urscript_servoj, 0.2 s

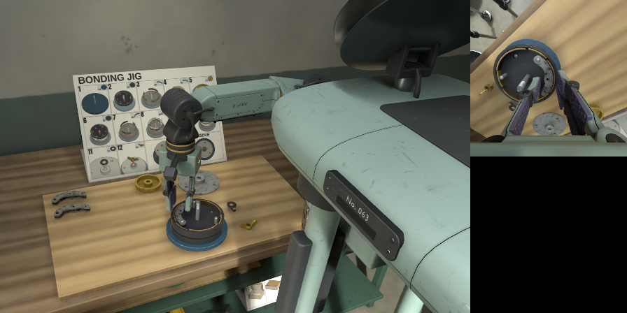R joints 29 105 -75 128 -69 93 -45, 509 218 93, -1 0 -100, 56 83 -1, 29. Torso joints 612. Base. Camera -271 462 726, 77 -37 -52, -39 -92 8
servoj([0.5119, 1.8256, -1.3092, 2.2266, -1.2040, 1.6172, -0.7926])
rq_move(192)
set_torso([0.612])
set_base([0.000, 0.000, 0.0000])

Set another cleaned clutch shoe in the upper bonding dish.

servoj([0.4680, 1.8449, -1.3051, 2.1661, -1.1891, 1.6303, -0.7942])
